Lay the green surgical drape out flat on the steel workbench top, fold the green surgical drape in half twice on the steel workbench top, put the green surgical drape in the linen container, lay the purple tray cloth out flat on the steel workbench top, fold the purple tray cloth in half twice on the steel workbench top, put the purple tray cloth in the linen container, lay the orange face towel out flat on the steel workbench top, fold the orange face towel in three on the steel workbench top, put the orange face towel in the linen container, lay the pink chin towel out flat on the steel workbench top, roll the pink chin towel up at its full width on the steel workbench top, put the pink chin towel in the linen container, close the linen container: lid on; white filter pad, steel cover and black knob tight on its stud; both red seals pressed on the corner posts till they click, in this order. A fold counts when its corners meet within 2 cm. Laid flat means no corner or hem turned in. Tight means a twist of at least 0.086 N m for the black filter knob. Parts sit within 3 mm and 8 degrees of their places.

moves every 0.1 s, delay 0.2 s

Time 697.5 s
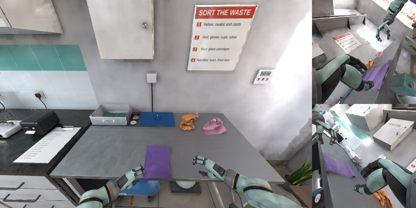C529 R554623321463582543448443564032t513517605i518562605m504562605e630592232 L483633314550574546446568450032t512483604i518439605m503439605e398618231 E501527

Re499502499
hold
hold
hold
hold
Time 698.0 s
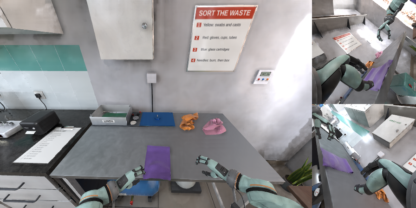C529 R556623321465583544449444565032t513517605i518562605m504562605e630592231 L483633314550574546446568450032t512483604i518439605m503439605e398618231 E501527

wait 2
L501497502499498500500t500501500i500499500m500499500
L503496504498495501500t500503500i500497500m500497500
L505495507496491502500
L506494511494487503500i500497500
L506493512493485504500t500503500i500497500m500498500
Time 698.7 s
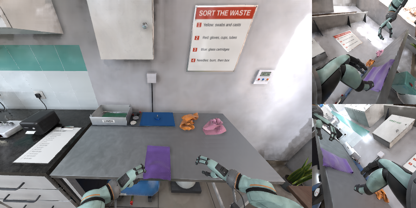C529 R556623321465583544449444565032t513517605i518562605m504562605e630592231 L484633316547575547448566445035t512484604i518437605m503437605e402621230 E501527

L505494512492485505500m500497500
L505495512492486504500t500503500i500497500m500497500e548513502
L506496512493486504500e541509507
L506496511493485504500t500504500i500497500m500497500e536505511
L506496511493485504500t500502500e534503513
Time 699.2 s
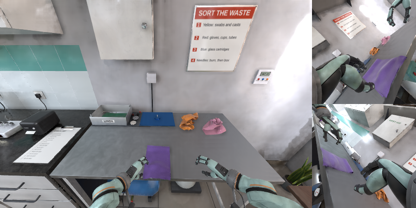C529 R556623321465583544449444565032t513517605i518562605m504562605e630592231 L487630322529584545461553425042t512488604i518433605m503433605e428631227 E501527

L506496511493486504500t500504500i500496500m500496500e532501515
L507497510493486504500t501502500i500498500m500498500e531499517
R498498499 L507497509493486504500t501504500i500496500m500496500e529497517
L506497509493487504500e522497519
L504497505496492502500e496498525
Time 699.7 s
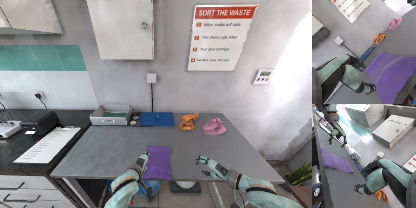C529 R556623321465583544449444565032t513517605i518562605m504562605e630592231 L490630328511592538481540410050t513492604i518429605m503429605e446633234 E501527

Le469498529
Le458495533
L498499499500500500500e459490535
Le461485537
L500499500499499500500t500502500i500498500m500498500e471483534
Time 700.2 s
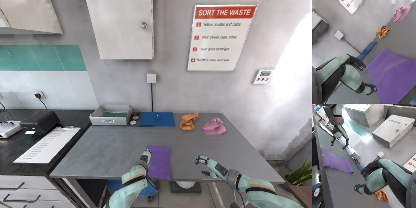C529 R555623321465583544449444565032t513517605i518562605m504562605e630592231 L492629330504594535490535407055t513494604i518427605m503427605e440631248 E501527

R500499499 L503499505496493499500e499491522
L507499508494488498500t500503500e523498513
L509500509493486498500t500503500i500498500m500498500e530499512
L510501510494485498500i500498500m500498500e530498512
L510502510494485498500t500503500i500497500m500497500e534497508
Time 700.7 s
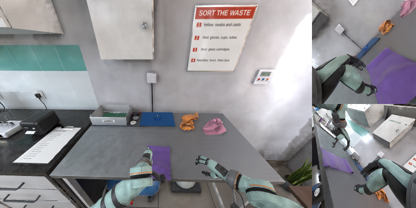C529 R555623321465583544449444565032t513517605i518562605m504562605e630592231 L494630333501596528505528404059t513497604i518425605m503425605e437625264 E501527

L509502510494485498500
L509503509494486498500t500503500i500497500m500497500
L510504508494486498500e530492507
L509504508494485498500t500503500i500497500m500497500e525490511
L507505507494485498500e522489511
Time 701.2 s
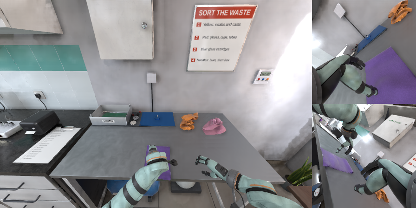C529 R555623321465583544449444565032t513517605i518562605m504562605e629593231 L500633339499599516533515407067t513500604i518421605m503421605e455623267 E501527

L506506506494485498500t500504500i500497500m500496500e520489510
L504506505494485498500e518489509
L502506503495487499500t500503500i500497500m500497500e515490508
L501507501496489499500e510491507
L500510500498494499500e500495507
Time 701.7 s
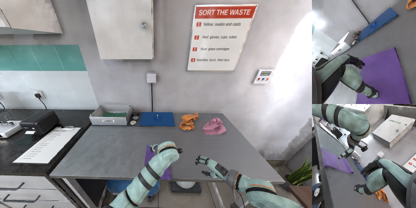C529 R555623321465583544449444565032t513517605i518562605m504562605e629592230 L503636342499600504557504418075t513505604i518417605m503417605e464618272 E501527

L499512499499498499500e492499507
L499510499e491500506
L499506499e493499504
L499502499
hold
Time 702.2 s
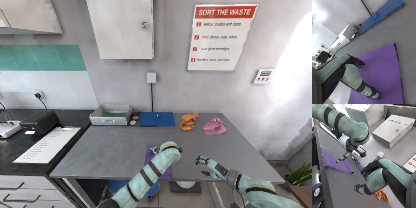C529 R555623321465583544449444565032t513517605i518562605m504562605e629592230 L504642342500600501563501423077t513506604i518416605m503416605e464615275 E501527

hold
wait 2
L498499499
hold
L498498499
hold
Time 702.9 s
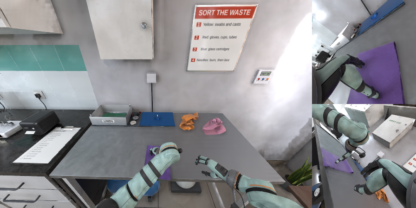C529 R555623321465583544449444565032t513517605i518562605m504562605e629592230 L504643342500600501563501423077t513506604i518416605m503416605e463615276 E501527

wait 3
L499499499
L499500499
L499501499
hold
L499500499
L499501499
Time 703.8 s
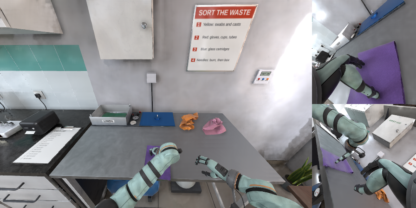C529 R555623321465583544449444565032t513517605i518562605m504562605e629592230 L503643342500600501563501423077t513506604i518416605m503416605e463616276 E501527

L499501499
L499501499
L499501499500501500500
L499500500500503500500
L499500501500506500500m501499500
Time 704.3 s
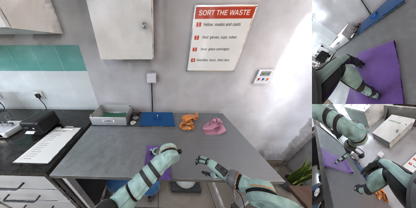C529 R555623321465583544449444565032t513517605i518562605m504562605e629592230 L503644342500600501563501423078t513506604i518416605m503416605e462616276 E501527

L499501501500509500500
L499501501500511500500
L499500501500511500500
L498500502500511500500t499499500
L498501502500511500500
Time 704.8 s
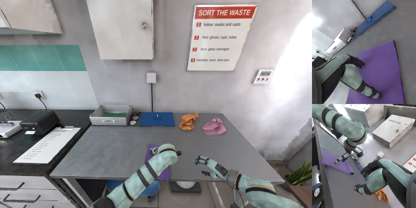C529 R555623321464583544449444565032t513517605i518562605m504562605e629593231 L503644343500600501553501415079t513507604i518416605m504415605e458616277 E501527

L499500501500511500500t498498501m500500501
L499500501500511500500
L499500501500511499500
L499501501500512499500
L499501501500512500500
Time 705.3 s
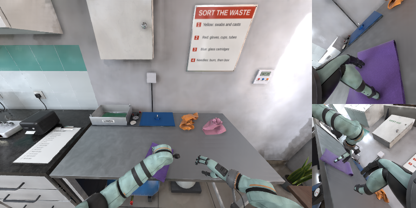C529 R555623321464583544449444565032t513517605i518562605m504562605e629592231 L503644344499600501535501406079t513507604i518416605m504415605e451615280 E501527

L499500501500511500500
L499500501500511500500
L499501501500511500500t499498500
L499501501500511499500
L499500500500511499500m500501499
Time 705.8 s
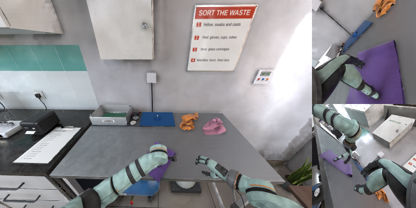C529 R555623321465583544449444565032t513517605i518562605m504562605e630592231 L503644345500600502514502401078t512506604i518416605m504415606e444614283 E501527

L498500500500508500500
L499500500500504500500t500499500
Lt500499501
hold
Lm500499500
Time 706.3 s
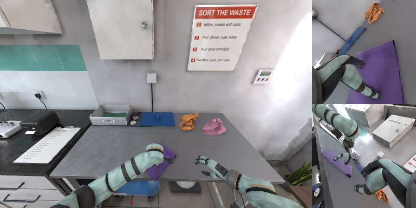C529 R555623321465583544449444565032t513517605i518562605m504562605e630592231 L504644346500600501499501400078t512506604i518416605m504416605e440612284 E501527

L499498500500503500500
L501496501500508500500
L502497501500511500500
L501500500500511500500
L500501500500511500500t500501499
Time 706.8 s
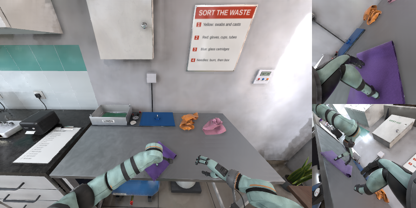C529 R555623321465583544449444565032t513517605i518562605m504562605e630592230 L504644346500600501493501400077t512505605i518416605m503415605e438611285 E501527

L500500500500511500500
L499500500500511500500
L499501500500511499500t500501500
L499500500500511499500
L499500500500511500500m500500501
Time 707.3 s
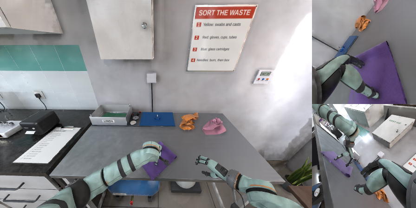C529 R555623321464583544449444565032t513517605i518562605m504562605e630592230 L505644347500600501472501404078t513506604i518416605m503415605e434608287 E501527

L499501500500511500500
L499500499500510499500
L499501499500510500500t500499500
L499501499500511500500
L499500499499511500500t499498500
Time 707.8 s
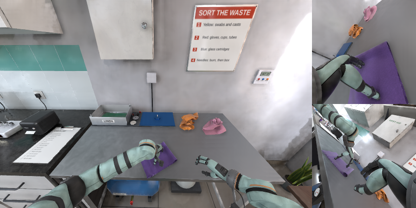C529 R555623321465583544449444565032t513517605i518562605m504562605e630592231 L505644347500600501453501412079t513507604i518416605m503415605e430606289 E501527

L499500499499511500500
L499501498500511500500
L499501498500511500500m501500500
L498500498499511500500
L498500497499511500500
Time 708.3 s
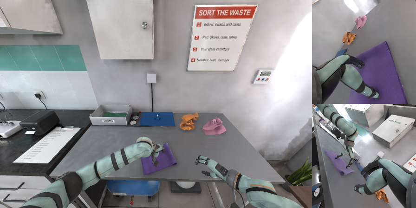C529 R555623321465583544449444565032t513517605i518562605m504562605e630592230 L505644347500600501436501423078t513505604i518416605m503415605e427603291 E501527

L499501497500511499500m501501500
L499501497500511500500t499500500m501501501
L499501497499509500500m501501501
L499501498499506500500
L499501498500504500500m500502501
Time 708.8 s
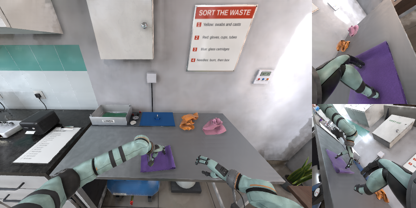C529 R555623321465583544449444565032t513517605i518562605m504562605e630592230 L505644346501600501420501440078t513505604i518416605m504415605e424600293 E501527

hold
L499501499
hold
Lt500499500m501503500
R498499501 L499500499t500498500
R496499503 L499499499t500497501i500501500m500501500
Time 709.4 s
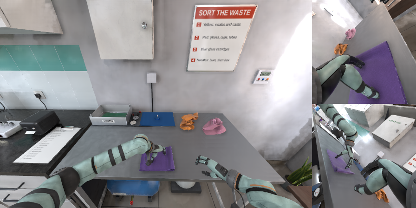C529 R555623321465583544449444565032t513517605i518562605m504562605e630592231 L505644346501600501417502444078t513506604i518416605m504415606e424599293 E501527

R492499505 L499496499t500498501m500502500
R489500508 L499493499t500498501m499501500
R487500509 L499491499t500497501i500502501
R486500510 L499491499t500493501i499505501m500501500
R486501510 L498491499t500501500i500501500m500500499
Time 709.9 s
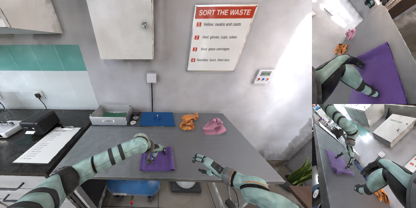C529 R552623324465583544449444565032t513517605i518562605m504562605e628596233 L505642346501600501417501444074t513503605i518417605m504417605e424599293 E501527

R486502510 L498491499t500496500i500504500m500502500
R485502511 L498491499t500503499i500499499m500502500
R485501511t500501500i500499500m500499500 L498491499501500498500t500501500i500501500
R484501510 L495491498503499495500t500496500i500504500m500504500
R483503510 L492490498505498493500t500498499m500505500
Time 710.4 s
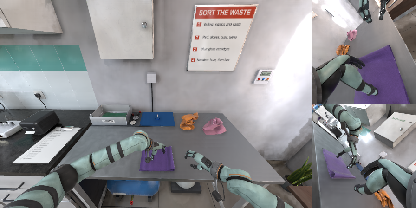C529 R544625330464583544449444565032t513517605i518562605m504562605e622603240 L504638346501600501417502444068t513500605i518420606m503419605e423597294 E501527

R482503511t500501500i500499500m500499500 L488490498506497492500t500492499m500505500
R482504511 L486490497507498491500i500504500m500505500
R482504510t500503500i500499500 L485491497507498490500t500492500m500505500
R482504511t500507498i500496499m500498499 L484493497506498491500t500496500i500504500m500505500
R481506512t500502500i500499500m500499500 L485496498507497491500t500496500i500508500m500505500
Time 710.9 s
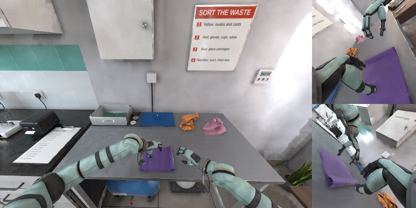C529 R535628337464583544449444565029t513519605i518560605m504560605e613610248 L499633345516598512421520442056t513494605i518426606m504425605e415600288 E501527

R481507512t500499500m500499500 L487499498508497490500t500497500i500509500m500505500
R480508513 L487504497508497489500t500497500i500510500m500506500
R477510514501500499500 L488508497509496489500t500496500i500505500m500506500
R480512511 L490511497509495490500t500491500i500506500m500505500
R487512507 L493512497508496491500t500496500m500505500
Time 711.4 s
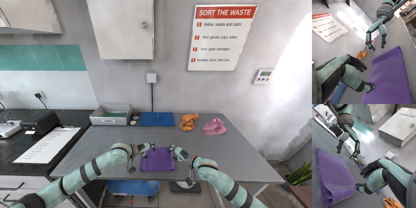C529 R524633344465583544449444565026t513520604i518559605m504559605e603616255 L492633345532591527430542442041t513488605i518437606m504433605e406606276 E501527

R493510503 L496512498506497493500t500496500m500505500
R498509500 L499511498t500498499i500503499m500501499
R500508499 L501508499t500493498i500505498m500502499
R501505499 L501505499t500498500i500499500m500502500
R500502499 L500502499t500496500i500502500m500502500
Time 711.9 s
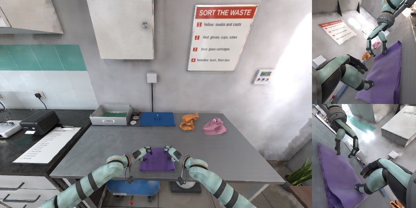C529 R519639348465583544449444565026t513520604i518559605m504559605e596619258 L490640345541583538439556443028t513482604i518442605m504439605e406614265 E501527

Lt501492498i500505499m500503499
L500499499t500501500i500499500m500501500
Lm500500501
Li500495501
hold
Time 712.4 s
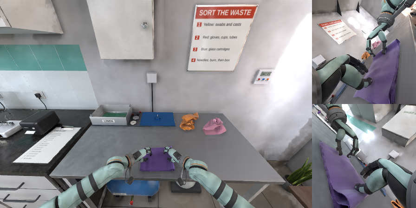C529 R519641347465583544449444565026t513520604i518559605m504559605e595619258 L490641345541583538439556443022t513477604i518444605m504442605e406614265 E501527

hold
R501499499 L501498499
hold
R501498499
hold
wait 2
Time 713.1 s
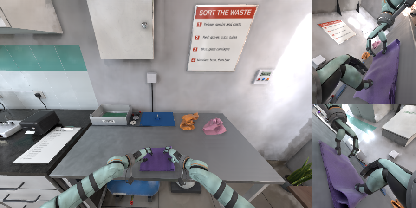C529 R519641347465583544449444565026t513520604i518559605m504559605e596619258 L490641345541583538439556443026t513480604i518442605m504441606e406614265 E501527

R500499499
L500499499
R500500499 L501500499
L501500499
R500500499 L500500499
R500500499
R500500499 L500500499
Lt500501501
R500500499 L500500499
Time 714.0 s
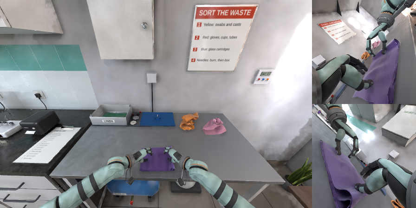C529 R519641348465583544449444565025t513521604i518559605m504559605e596619258 L490642345541583538439556443025t513479604i518442605m504441606e406614265 E501527

R500500497 L500500497
R500499494t500498501 L500500495
R499499491t500497501 L500499492t500503501
R499500489 L500499490t500505501
R500500489t501496501 L500499489
R500499489t501495501 L500500489t500505500
